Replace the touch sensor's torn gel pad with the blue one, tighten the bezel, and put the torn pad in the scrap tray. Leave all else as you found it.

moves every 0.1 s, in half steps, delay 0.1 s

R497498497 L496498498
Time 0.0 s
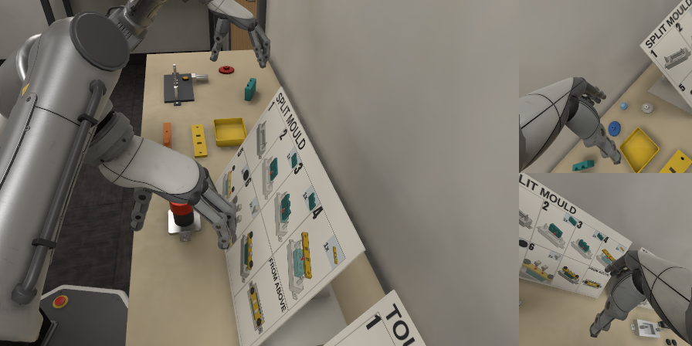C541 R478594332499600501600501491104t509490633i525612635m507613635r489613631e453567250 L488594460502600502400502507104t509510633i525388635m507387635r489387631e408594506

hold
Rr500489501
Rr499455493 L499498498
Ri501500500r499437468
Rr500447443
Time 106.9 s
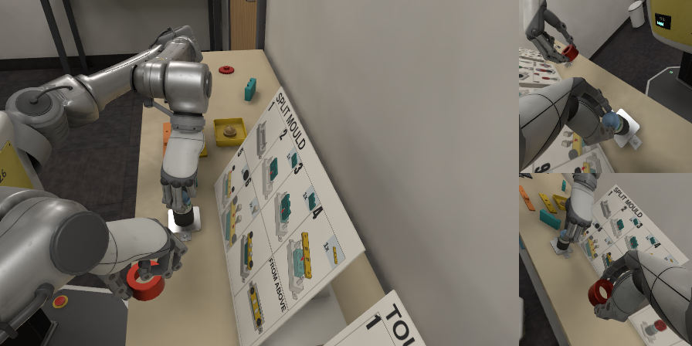C541 R464616323499600500577501564045t513518634i526579636m507579635r488547560e422561224 L464634386501600509507491599028t515472633i525428635m506429635r489453560e450597485

Rt495522496 L499500498
Rt495522495m501490496 L499502498
Rt495523495 L497498500
Rt495523496m500490497
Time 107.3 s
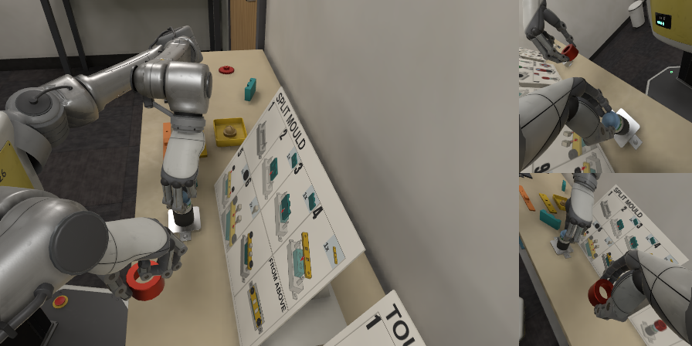C541 R464616323499600500577501564045t513518634i526579636m508579635r488547560e422561224 L464633386501600509507491599028t515472633i525428635m506429635r489453560e451597484

Rt495523495
Rt495523495
Rt495523495
Rt495523495
Rt495523495 Lt501492499i499504499
Rt495523495 Lt501496500i500502500m500501500
Rt495523495 Lt500500499i501500500m500499500
Rt495523495 Lt500501500i500499500
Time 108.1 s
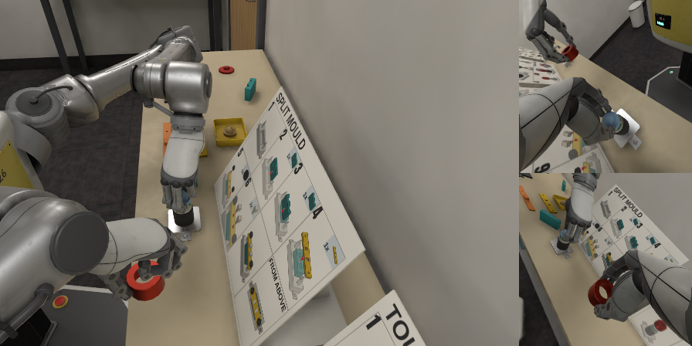C541 R464616323499600500577501564045t513518634i526579636m507579635r488547560e422561224 L464633386501600509507491599028t515472634i525427635m506429635r489453560e451597485

Rt495523495 Lm500499500
Rt495523495 Lt500501500i499499500m500499500
Rt495523495 Lt500502500i500498500m500498500
Rt495523495 Lt499506500i500493500m500493500r500501502
Rt495523495 Lt498511500i500490500m500489500r500502505
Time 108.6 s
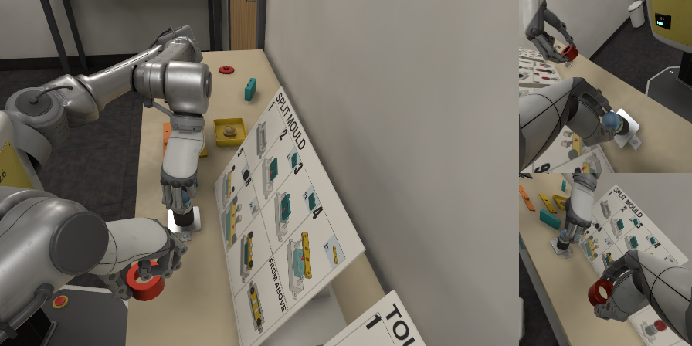C541 R464616323499600500577501564045t513518634i526579636m507579635r488547560e422561224 L464633386501600509507491599033t514475633i525425635m506426635r489453560e451597485

Rt495523495 Lt498512500i500489500m500488500r500501506
Rt495523495 Lt499507500r500501506
Rt495523495 Lr500501505
Rt495523495 Lt500500501m501498500r500502504
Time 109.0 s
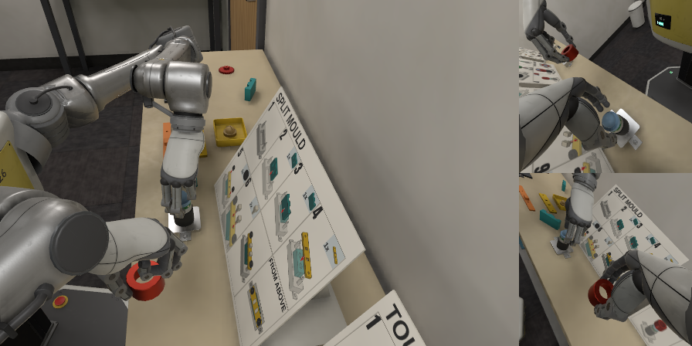C541 R464616323499600500577501564045t513518634i526579636m507579635r488547560e422561224 L464634386501600509507491599057t513486633i525413635m506414635r489455567e451597485

Rt495523495 Li500499500r500501503
Rt495523495
Rt495523495 L500496500
Rt495523495 L498490501
